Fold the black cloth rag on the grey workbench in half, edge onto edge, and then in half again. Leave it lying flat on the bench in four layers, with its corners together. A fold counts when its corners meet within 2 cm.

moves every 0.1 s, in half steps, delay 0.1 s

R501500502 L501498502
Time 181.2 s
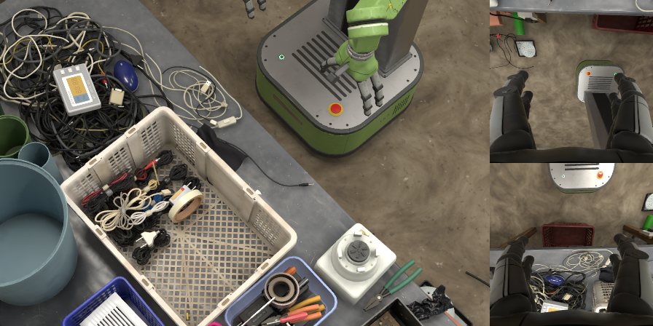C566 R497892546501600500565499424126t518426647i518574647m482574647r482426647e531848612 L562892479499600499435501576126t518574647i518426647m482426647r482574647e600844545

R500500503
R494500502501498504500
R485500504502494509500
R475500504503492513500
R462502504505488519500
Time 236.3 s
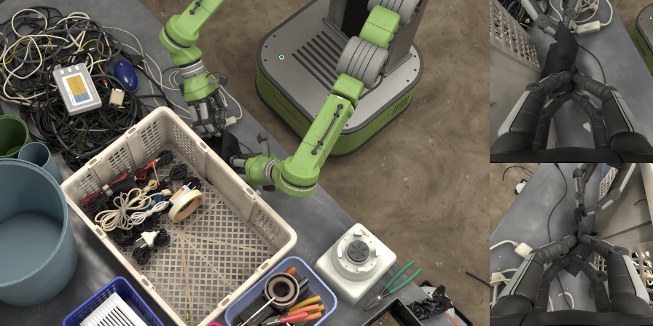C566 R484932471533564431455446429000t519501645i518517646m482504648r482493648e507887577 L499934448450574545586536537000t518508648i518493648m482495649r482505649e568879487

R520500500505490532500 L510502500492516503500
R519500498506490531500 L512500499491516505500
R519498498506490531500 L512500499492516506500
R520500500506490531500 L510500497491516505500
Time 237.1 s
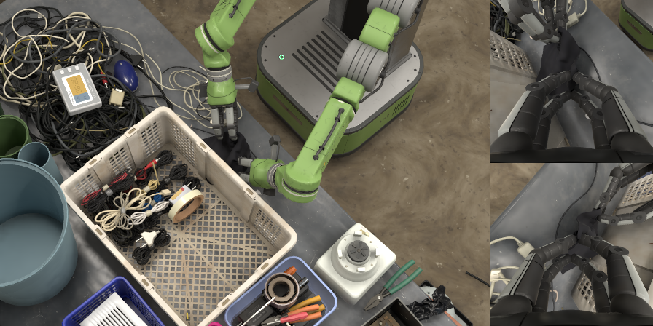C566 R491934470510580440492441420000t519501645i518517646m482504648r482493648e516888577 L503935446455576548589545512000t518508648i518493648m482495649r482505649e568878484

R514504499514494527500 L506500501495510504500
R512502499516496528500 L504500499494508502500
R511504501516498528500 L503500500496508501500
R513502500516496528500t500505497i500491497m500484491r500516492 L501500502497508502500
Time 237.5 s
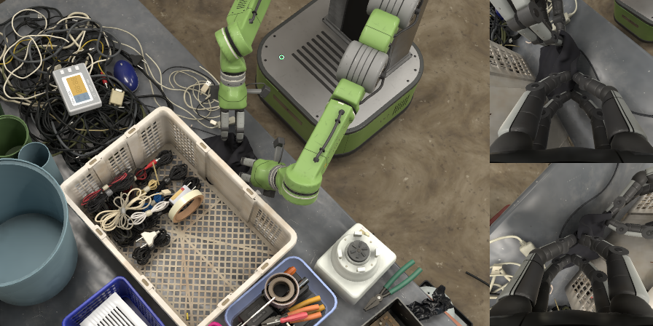C566 R494935469496586449507449414000t519501645i518517646m482504648r482493648e520887574 L504935446457576548588548503000t518508648i518493648m482495649r482505649e567877483

R514504502518496527500t500504498i500493497m500485492r500515493 L504500502497508502500
R513502500518496527500 L504500502497508502500
R513504500519496528500i500493498 L504500499497508502500
R513504500518498529500 L503500500497506502500
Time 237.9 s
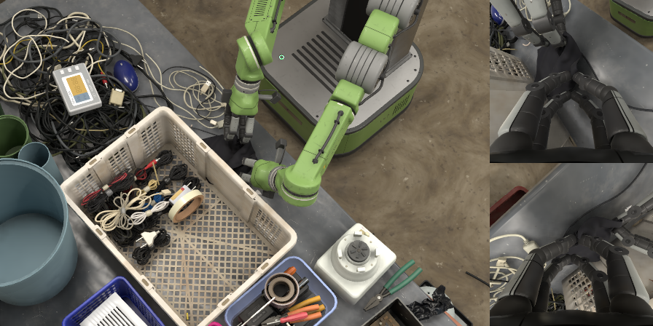C566 R496936469480589459518463409000t519501645i518517645m482504648r482493648e524885570 L505936445459577549587549497000t518508648i518493648m482495649r482505649e567876483

R513504500516498528500 L503498500497506502500
R510504500518498527500 L504500502
R507506499520496525500 L502500503498504501500
R507506499520498525500
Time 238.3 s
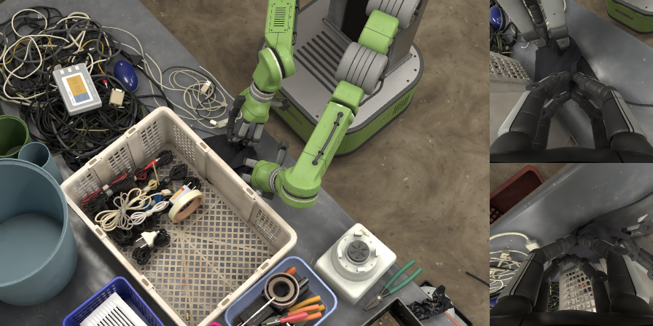C566 R497937469464588471525479406001t519501645i518517646m482504648r482493648e529882564 L505936445460577550586550492000t518508648i518493648m482495649r482505649e567876482

R507508499518498524500 L500500503
R507504499515498519500t500505497i500492497m500484492r500516492
R506502501510498513500t500505498i500493498m500485493r500515493
R502500503505500506500
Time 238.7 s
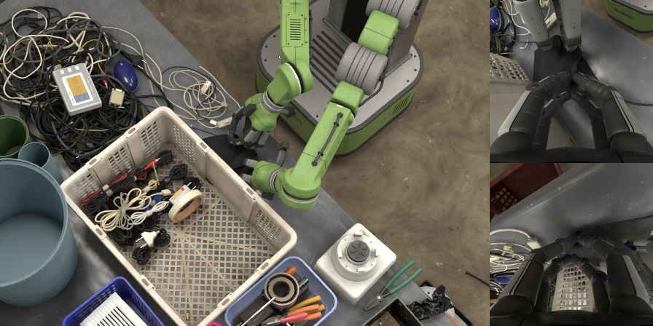C566 R498939469450585482529496404001t519500645i518517645m482504648r482493648e532879557 L506937445460577550586550491000t518508648i518493648m482495649r482505649e566876482

hold
hold
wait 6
Rt499501498i500494498m500489494r500511494
R499498506t499490500i500500499m500502497r500498497
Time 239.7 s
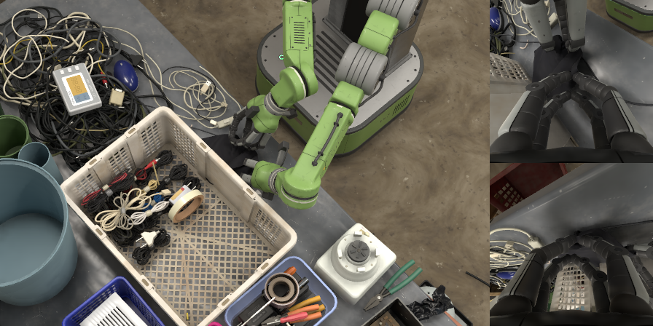C566 R499939469448584483529499404001t519501646i518517646m482504648r482493648e533878556 L506937445460577550586550491000t518508648i518493648m482495649r482505649e566876482

R497498510t500478501i500506501m500516498r500486499
R497496512t500476502i500509502m500520499r500482500
R498494514t500483501r500484501
R497494515500504500500
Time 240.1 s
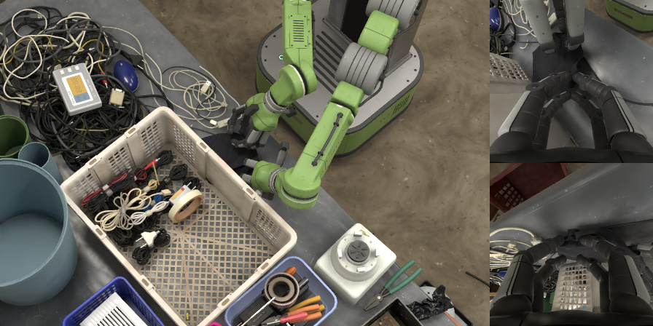C566 R498939470448584483529499404028t519479647i518522647m482518646r482481647e533879557 L506937445460577550586550491000t518508648i518493648m482495649r482505649e566876482

R495488514500512497500i500502500
R497480512502520493500
R499472511501528489500
R497468510501530489500
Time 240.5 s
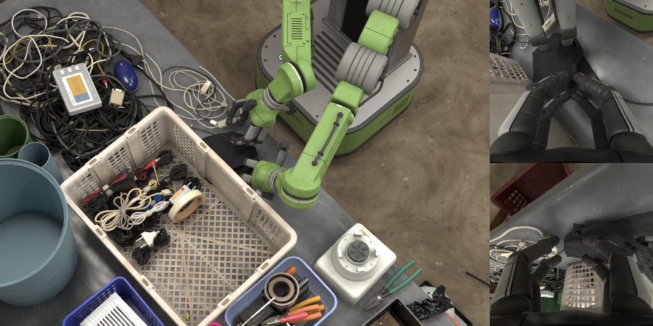C566 R498936473449585489520499402035t518475647i518525647m482525647r482475647e533877557 L506937445460577550586550491000t518508648i518493648m482495649r482505649e566876482

R497474510501526492500
R498482507502518493500
R499490506
hold
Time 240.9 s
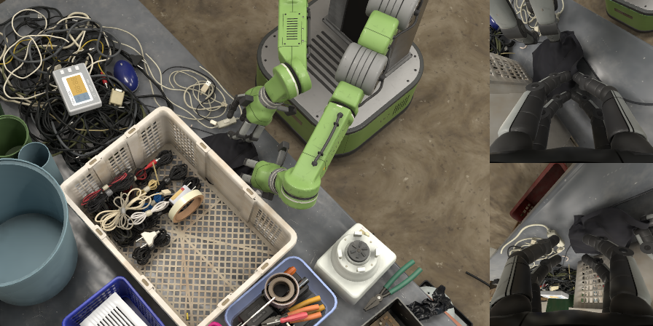C566 R497932474453588498504499400035t518475647i518525647m482525647r482475647e531871552 L506937445460577550586550491000t518508648i518493648m482495649r482505649e566876482

hold
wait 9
R501498502495504496500t500504500i500496500m500496500r500504500
R504498502491508495500t500506498i500490497m500491497r500510497
R506498501486512488500t500502500i500498500m500498500r500503500 L500494503
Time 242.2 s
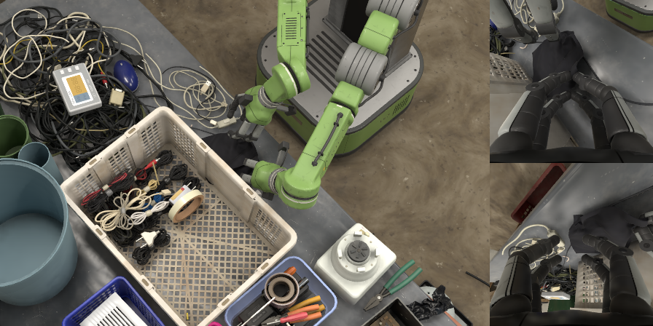C566 R498932474454589497502498400032t518477647i518524647m482523647r482476647e531870552 L506937445460577550586550491000t518508648i518493648m482495649r482505649e566876482

R508496501481514485500t500505499i500492498m500493498r500508498
R509496498477518483500t500511497i500484495m500484495r500516495 L500494503
R512498499475518481500t500501500i500498500m500498500r500502500 L502494503
R512496499477518480500t500496501i500506502m500506502r500494502
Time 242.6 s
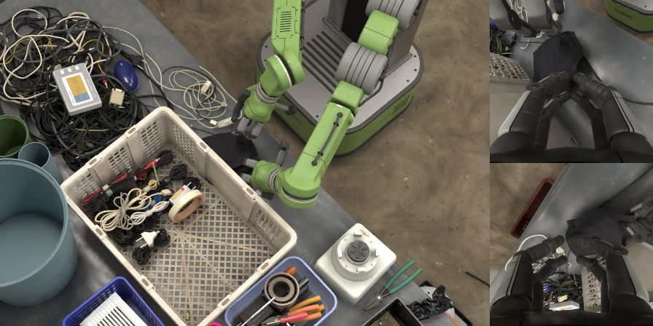C566 R500931473463592489490484402010t518485644i518511644m482512643r482489644e530873556 L505936445460577550586550491000t518508648i518493648m482495649r482505649e566876482

R512498499478518482500 L502494503
R510498500477518483500t500497501
R510498500475518481500 L501494504
R510498500475518481500 L501494504
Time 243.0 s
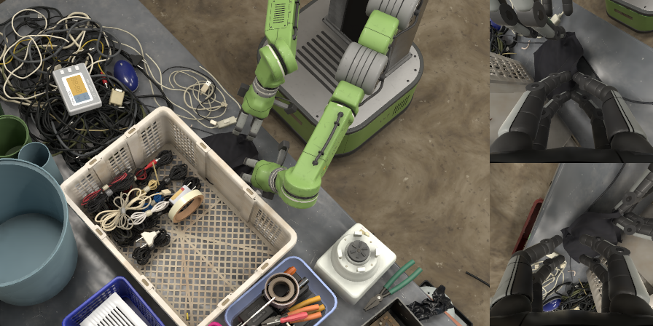C566 R502931472473594477474470408026t518479646i518520647m482521646r482480647e528876562 L506936445460577550586550491000t518508648i518493648m482495649r482505649e567876482

R512498499477518483500 L501494502
R512498499477518483500 L501494502
R512498499477518480500 L501494502
R510500500477518480500 L500494503
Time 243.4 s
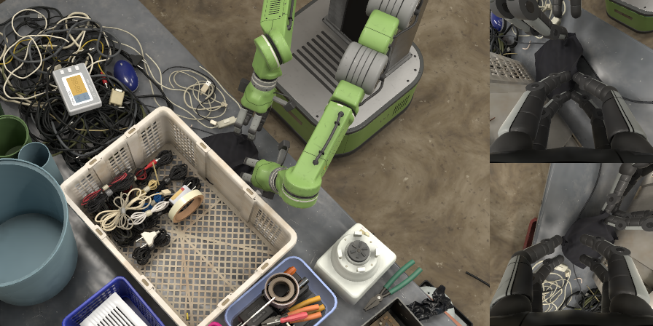C566 R505931471481592464458460418026t518479646i518521647m482521646r482480647e528880568 L506935445460577550586550491000t518508648i518493648m482495649r482505649e567875482

R509500498475518481500 L500494503
R509504498477518483500 L501494504
R508506497477518483500 L502494503
R508508497475518481500 L501492502
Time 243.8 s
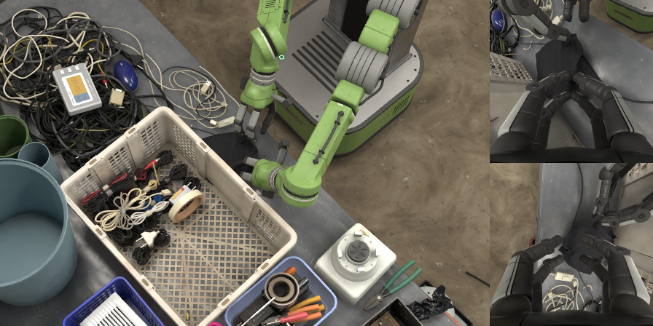C566 R507932470487587452443454432026t518479646i518521647m482521646r482480647e527884575 L506934445460577550586551491000t518508648i518493648m482495649r482505649e567875482

R508508497475518481500 L501492502
R508508497475518481500 L501492504
R508508497477518483500 L501494504
R508508497477518483500 L501494502
